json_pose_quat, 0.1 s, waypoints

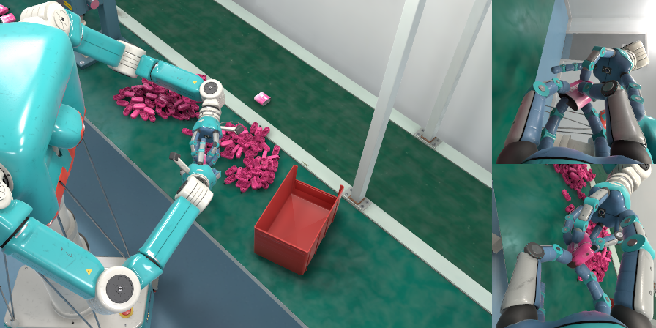R 439 64 129, 2 83 -56, 100 -2 0, 10, tips 0 -13 113, 76 0 122, 0 11 113, -75 0 122. L 440 98 123, -6 -97 -23, 70 -20 68, 21, tips 0 16 121, 17 0 122, 0 -18 123, -19 0 123. Camera 539 -938 1376, 1 64 -77, 100 2 3
{"right": {"position": [0.439, 0.064, 0.129], "rotation": [0.329, -0.632, -0.616, -0.337], "gripper": 0.010, "thumb": [0.000, -0.013, 0.113], "index": [0.076, 0.000, 0.122], "middle": [0.000, 0.011, 0.113], "ring": [-0.075, 0.000, 0.122]}, "left": {"position": [0.440, 0.098, 0.123], "rotation": [0.565, 0.732, 0.280, -0.257], "gripper": 0.021, "thumb": [0.000, 0.016, 0.121], "index": [0.017, 0.000, 0.122], "middle": [0.000, -0.018, 0.123], "ring": [-0.019, 0.000, 0.123]}}

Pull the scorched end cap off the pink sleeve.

{"right": {"position": [0.441, 0.055, 0.134], "rotation": [0.324, -0.634, -0.618, -0.333], "gripper": 0.000, "thumb": [0.000, 0.005, 0.096], "middle": [0.000, -0.016, 0.084], "ring": [-0.076, 0.000, 0.122]}, "left": {"position": [0.443, 0.109, 0.116], "rotation": [0.553, 0.740, 0.290, -0.250], "gripper": 0.007, "thumb": [0.000, -0.010, 0.103], "index": [-0.019, -0.001, 0.093], "middle": [0.000, 0.019, 0.092], "ring": [0.019, -0.001, 0.092]}}
